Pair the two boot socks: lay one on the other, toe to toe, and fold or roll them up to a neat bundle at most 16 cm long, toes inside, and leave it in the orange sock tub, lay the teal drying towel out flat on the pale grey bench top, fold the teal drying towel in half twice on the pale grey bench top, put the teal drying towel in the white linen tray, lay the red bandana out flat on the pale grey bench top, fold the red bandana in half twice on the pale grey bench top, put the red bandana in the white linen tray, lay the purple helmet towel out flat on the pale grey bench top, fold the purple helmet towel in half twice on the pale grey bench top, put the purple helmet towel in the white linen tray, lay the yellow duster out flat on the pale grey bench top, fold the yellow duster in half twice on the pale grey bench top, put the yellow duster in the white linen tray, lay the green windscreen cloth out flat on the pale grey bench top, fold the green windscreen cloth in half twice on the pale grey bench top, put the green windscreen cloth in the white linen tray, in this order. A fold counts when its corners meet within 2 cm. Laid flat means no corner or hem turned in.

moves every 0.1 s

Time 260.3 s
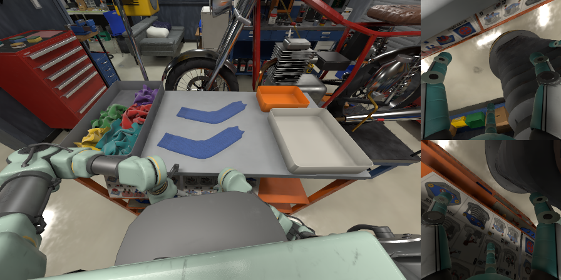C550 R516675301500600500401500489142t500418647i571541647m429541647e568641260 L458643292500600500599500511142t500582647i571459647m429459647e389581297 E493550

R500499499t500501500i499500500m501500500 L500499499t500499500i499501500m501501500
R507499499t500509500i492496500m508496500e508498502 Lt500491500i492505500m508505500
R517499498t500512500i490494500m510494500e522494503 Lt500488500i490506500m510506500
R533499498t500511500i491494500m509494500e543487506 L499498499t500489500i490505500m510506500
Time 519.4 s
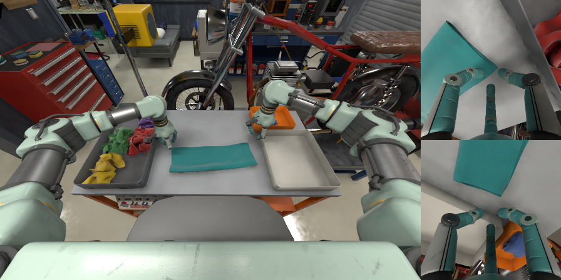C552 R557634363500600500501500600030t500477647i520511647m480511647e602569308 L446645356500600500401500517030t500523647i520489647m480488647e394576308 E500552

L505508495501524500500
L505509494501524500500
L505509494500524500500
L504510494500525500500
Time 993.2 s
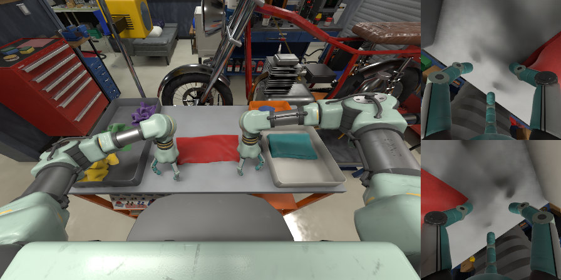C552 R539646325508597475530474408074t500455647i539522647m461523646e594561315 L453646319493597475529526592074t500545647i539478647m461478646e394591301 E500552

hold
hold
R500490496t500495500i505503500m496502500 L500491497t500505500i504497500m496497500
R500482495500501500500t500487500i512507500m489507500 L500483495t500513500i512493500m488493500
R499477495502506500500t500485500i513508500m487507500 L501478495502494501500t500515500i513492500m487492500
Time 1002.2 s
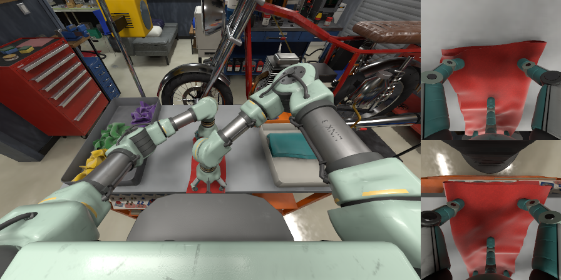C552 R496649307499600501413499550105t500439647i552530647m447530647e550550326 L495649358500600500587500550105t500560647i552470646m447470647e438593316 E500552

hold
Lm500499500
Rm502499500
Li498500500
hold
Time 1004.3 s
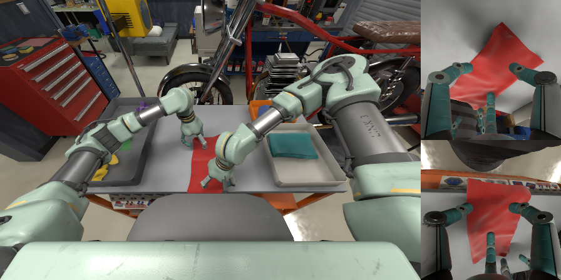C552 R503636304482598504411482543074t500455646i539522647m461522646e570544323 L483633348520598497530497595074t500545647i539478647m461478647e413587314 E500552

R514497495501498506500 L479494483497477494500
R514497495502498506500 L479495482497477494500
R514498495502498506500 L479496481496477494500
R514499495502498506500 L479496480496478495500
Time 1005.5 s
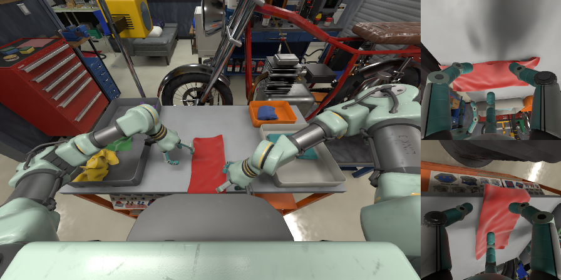C552 R515636301462592507414462535074t500455646i539522647m461522646e598554313 L467632333538592504457514589074t500545647i539477647m461478647e385590295 E500552

R510501496504499508500 L491501482489482490500
R510502495504499508500 L491501481489482490500
R510502495504499509500 L491501480489481490500
R510502495504499509500 L492502479490481490500
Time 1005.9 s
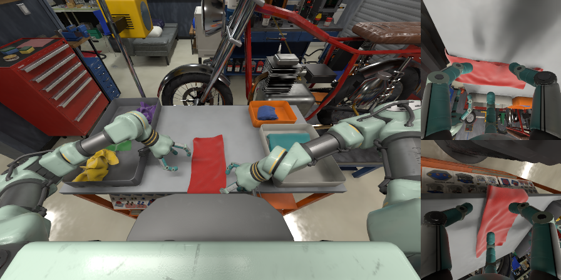C552 R518637301453588511418452532074t500455646i539522647m461522646e608560306 L464633327548588502442530576074t500545647i539477647m461478647e379591287 E500552

R510502495504498509500 L492504479489481490500
R509502495504498508500 L493505478489482490500
R509503495504498508500 L493505478489482489500
R510504495504499508500 L493505477489482489500
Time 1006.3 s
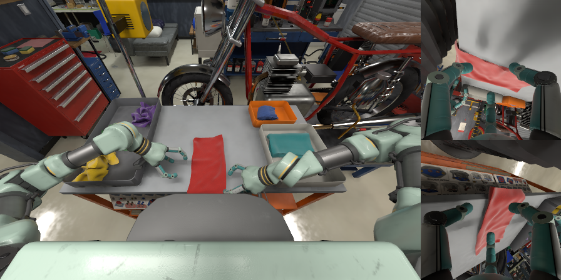C552 R521638300445583513422444528074t500455646i539522647m461522646e617564298 L462634321557582503432545558074t500545647i539477647m461478647e373592278 E500552

R510505494504499508500 L493506476489481489500
R510505494504499508500 L494507476489481490500
R510504494504499508500 L495508475489481490500
R510505494503499509500 L495509475490482490500
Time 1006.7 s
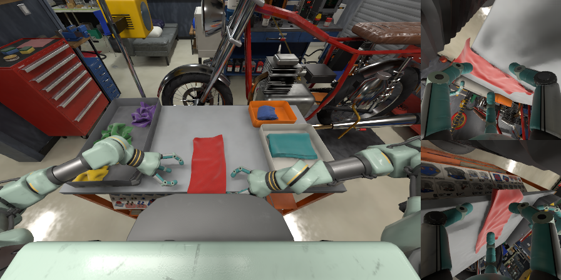C552 R524640298438577516427436524074t500455646i539522647m461522646e624568288 L460637313565575506428559536074t500545647i539477647m461478647e367592267 E500552

R510505495503499509500 L496509475489482490500
R509506495504499508500 L496508475489482490500
R509506494504499508500 L497508475489481490500
R509507494504499508500 L497509473489481490500
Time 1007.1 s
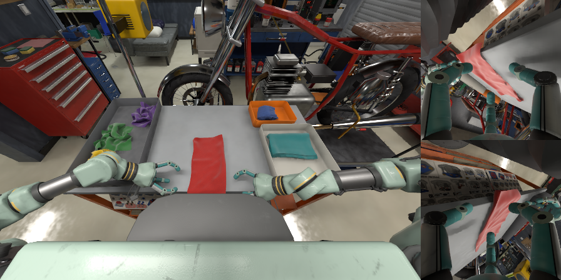C552 R526642297431570518433428521074t500455646i539522647m461522646e629570280 L459640306572569512430570513074t500545647i539477647m461478647e362590256 E500552

R509507494504498508500 L498510471489481490500
R509508494504498508500 L498511471489481490500
R508507495504498508500 L499510473491483490500
R507506495503499506500 L500509478492487492500t500501500
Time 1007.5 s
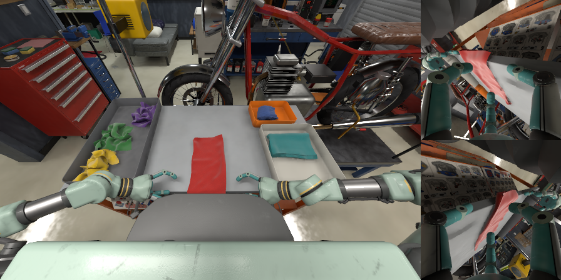C552 R529644296424562520440422516074t500455646i539522647m461522646e632572272 L458643298576562519438578491072t500542647i539477647m461478647e359587247 E500552

R505504496 L500506484495491495500t500504500
R503502497501500502500 L501502492497495497500
hold
hold
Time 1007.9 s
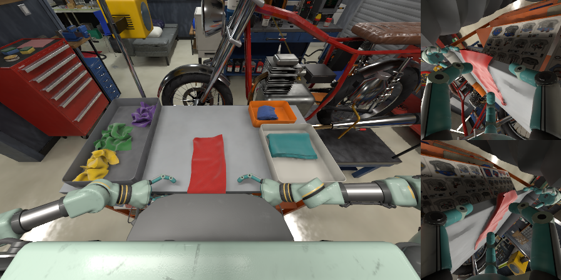C552 R530645295423560520442420515074t500455646i539522647m461522646e634573269 L458644295577560522442580484074t500545647i539477647m461478647e359587243 E500552

hold
hold
R496502499500501502500t500493501i507504500m493504501 L503503499501499499500t500507500i506496500m494496500
R491505499501502504500 L508508499501498497500
R485510498502503506500t500494500 L515513500502497494500e511526493
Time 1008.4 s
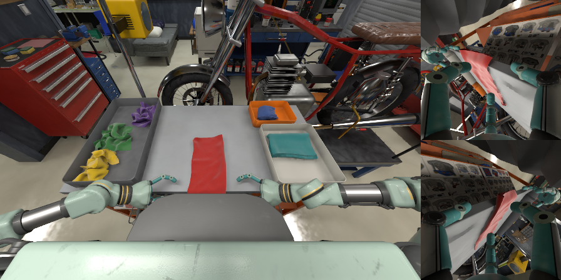C552 R529646295422559521443420516080t500452647i542524647m458524647e633575269 L459645295577560522442580484080t500548647i541476647m459476647e359588243 E500552

R482512497503504507500 L521516501502496492500i503499500
R479512496503505509500 L525515502503495491500
R477509496503506509500 L528513502503495491500m499500500
R476506497502505508500 L529509503503495493500
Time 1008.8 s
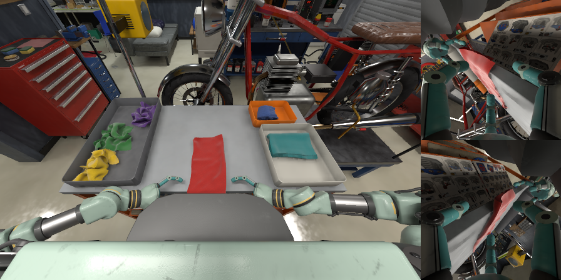C552 R522650294418551526451414516089t500448647i545526647m455526647e631588263 L466650296581551528451586484088t500552646i545474647m455474647e364599240 E500552

R474503498502504505500 L530505504502497495500
R473500500501502503500 L530502506
R473499501 L529501507
R478498502 L525500506
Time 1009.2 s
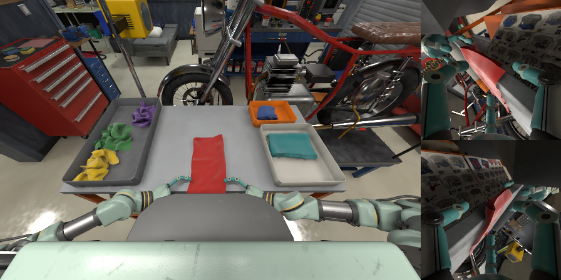C552 R514650295417547529456412516089t500448647i545526647m455526647e626598262 L476652298583547531456588484088t500552647i545474647m455474647e372610239 E500552

R484498502 L519500504
R491498501 L512499502
R495498499
hold
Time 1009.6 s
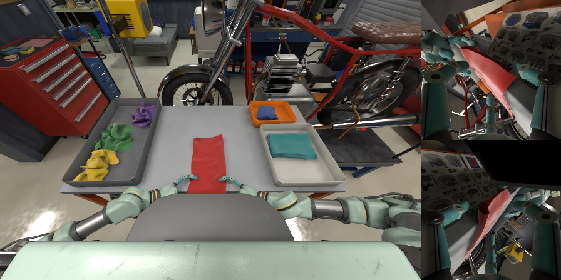C552 R509650295417547530456412516089t500448647i545526647m455526647e623601264 L481652299583547531456588484088t500552647i545474647m455474647e377615239 E500552

hold
hold
R499498499 L500497498
R498497499 L501496498
R496496499 L502493496
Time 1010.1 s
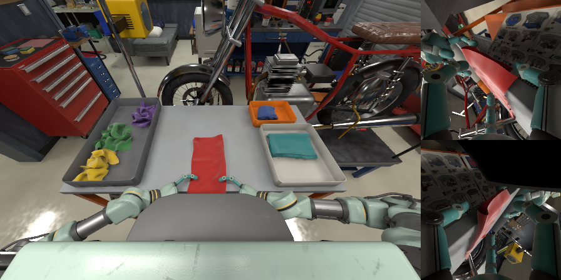C552 R509650295417547530456412516089t500448647i545526647m455526647e623601264 L481651299583547531456588484088t500552647i545474647m455474647e377615239 E500552

R495495499 L503492496
R494495500 L503490495
R494495500 L503490494
R494495500 L503490495
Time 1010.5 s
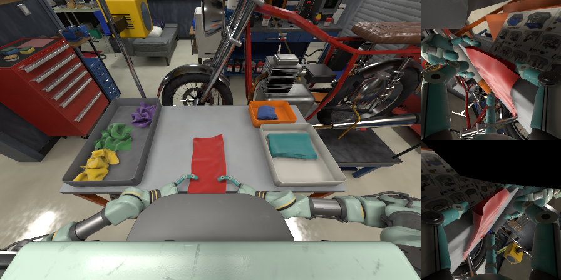C552 R507649295417547529456412516089t500448647i545526647m455526647e622601265 L482649298583547531455588484088t500552647i545474647m455474647e377616238 E500552

R495494500 L502489495
R496495500 L501490497
R497495500 L500492497
R498497499 L500495498
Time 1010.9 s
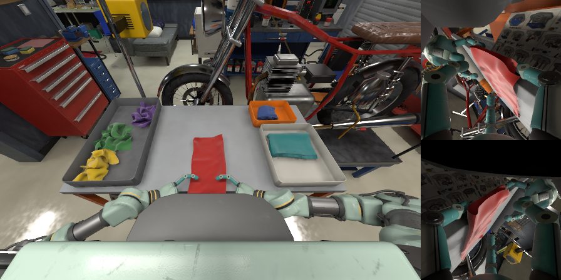C552 R506647296417547530456412516089t500448647i545526647m455526647e621602267 L483646297583547531456588484088t500552647i545474647m455474647e377616238 E500552

R499498499
hold
hold
R501501499t500506500i495497500m505498500 L499501499t500494500i495503500m505503500
R502503498t500512500i490494500m510495500 L497503498t500488500i490506500m510506500
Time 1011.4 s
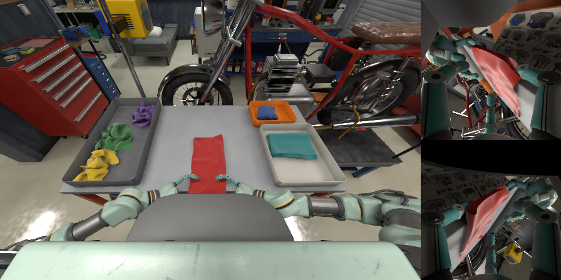C552 R506647296417547529456412516084t500451647i543525647m456525647e621602267 L483646297583547531456588484083t500549647i543475647m457475647e377615237 E500552

R503505498t500512500i490494500m510495500 L496505498t500488500i490506500m510506500
R504506497t500512500i490494500m510494500 L495505497t500488500i489506500m510506500
R504506498t500511500i489494500m511493500 L495505497t500489500i489506500m511506500
R504506498t500503500i495497499m505497499 L495505497t500497499i495503499m505503499
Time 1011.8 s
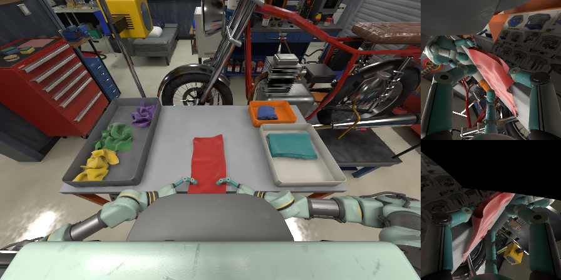C552 R507649295417547529456412516058t500464647i533519647m467519647e622602265 L481648296583547531456588484057t500536647i532482647m468482647e376614237 E500552

Rt500510497i486492495m514492495 Lt500489497i486508496m514508496
Rt500502499i497498499m503498499 Lt500498500i498501500m502501500
Rt500510498i489494497m511493497 Lt500491498i489506497m511506497
Rt500499501i503502502m497502502 Lt500502502i503498502m497498502
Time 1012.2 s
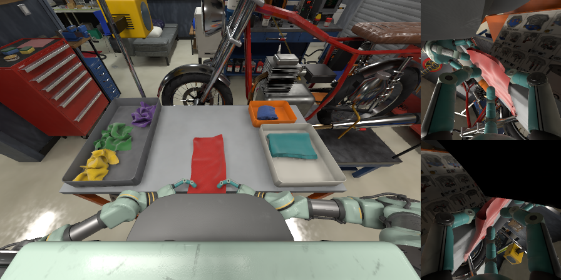C552 R507650295417547530456412516040t500471645i524514645m476514645e622602265 L481649296583547531456588484040t500529645i524486645m476486645e375613237 E500552

Rt500505499i493496498m507496498
Rt500496502i505503502m495503502
hold
Rt500500501i501501502m499501502 Lt500496500i497502500m503502500
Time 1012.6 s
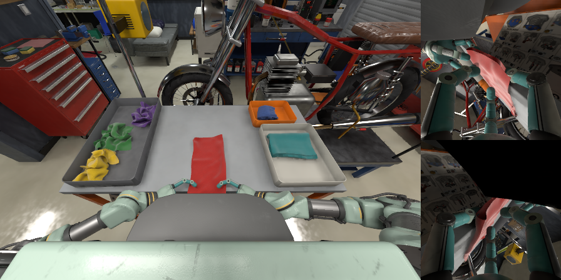C552 R507650295417547530456412516041t500471646i524514646m476514646e622602265 L480649296583547531456588484045t500531647i526485647m474485647e375613237 E500552

R501500499t500510500i493496501m508496501 L498500498t500488500i490506500m510506500
R503501498t500505498i495497498m506497498 L496502498t500494498i493504498m507504498
R503502498t500501500i499499500m502499500 L495502498t500498500i498501500m502501500
Rt500502500i498499500m502499500 Lt500498499i498501499m502501499
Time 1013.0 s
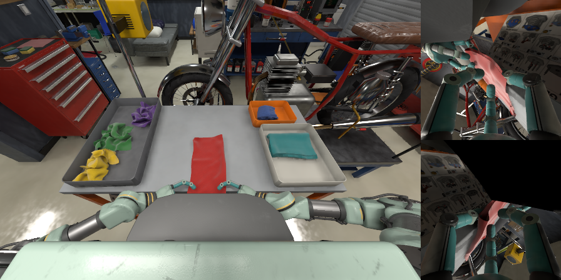C552 R508651295417547529456412516031t500476646i520512646m480512646e622602264 L479649296583547531456588484030t500524646i520489646m480489646e374613237 E500552

Rt500509497i490494496m510494496 Lt500489497i489507495m511506495
R500499500t500501500i499500500m501499500 Lt500499500i499501500m501501500
Rt500501500i498499499m502498499 Lt500499499i497502499m503501499
Rt500507498i491495496m509495496 Lt500493497i490505496m509505496
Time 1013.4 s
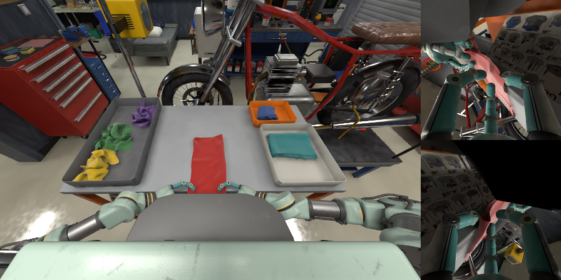C552 R508651295417547530456412516023t500479645i516510645m484509645e622602264 L479649296583547531456588484020t500519645i515491645m485491645e374612237 E500552

Rt500500501i502501501m498501501 Lt500500501i500499501m499500501
Rt500505498i493496497m507496497 Lt500494498i493504497m508505497
Rt500496503i506503504m494503504 L500500498t500502503i503498504m497498504
R502500498t500501502i501500503m500500503 L498502498t500499502i501500503m499499503
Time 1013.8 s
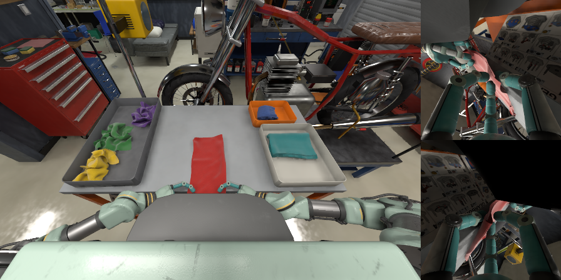C552 R508651295417547530456412516016t500482646i513508645m487507645e622602264 L479650296583547531456588484011t500515645i511494644m489494644e374612237 E500552

R503501498t500501502i501501503 L496504498i502499503m499499503
Rt500504500i497499501m503498501 L496503498t500497501i498501501m502501501
R502500499t500505500i496498500m505497500 Lt500495500i496502500m504502500e501500496
R501500499t500505500i496497500m505497500 Lt500495500m504502500
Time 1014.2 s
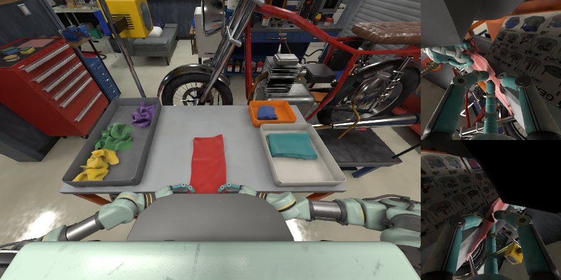C552 R509652295417547529456412516011t500487647i512507647m489506647e623602263 L478651295583547531456588484007t500512647i510494647m490494646e373611236 E500552

Rt500505500i496497500m505497500 Lt500495500i496503500m504502500
Rt500505500i496497500m505497500 Lt500495500i496503500m504503500
Rt500505500i495497500m506496499 Lt500494500i496503500m504503500
Rt500506500i495497500m506496499 Lt500493499i495504499m505504499
